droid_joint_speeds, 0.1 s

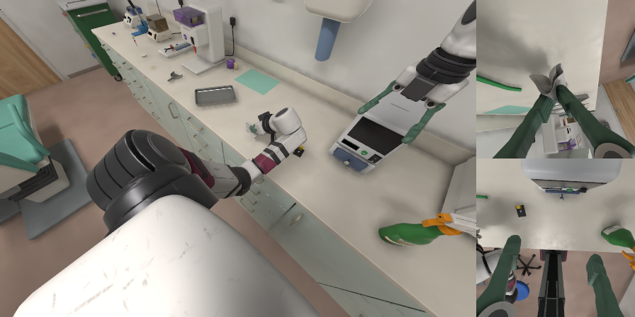R joints 96 4 23 -160 114 -146, 556 -2 302, 0 0 -100, -21 -98 0, 100. L joints 29 0 82 -41 -104 -105, 484 339 80, 13 66 -74, -98 19 0, 3. Torso joints 855. Camera 99 48 580, 38 39 -84, 71 -70 0

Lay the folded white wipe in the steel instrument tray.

[-0.06, 0.01, 0.13, 0.00, 0.07, 0.01, 0.00, -0.16, 0.58, 0.16, 0.51, 0.22, -0.25, 0.94, 0.000]
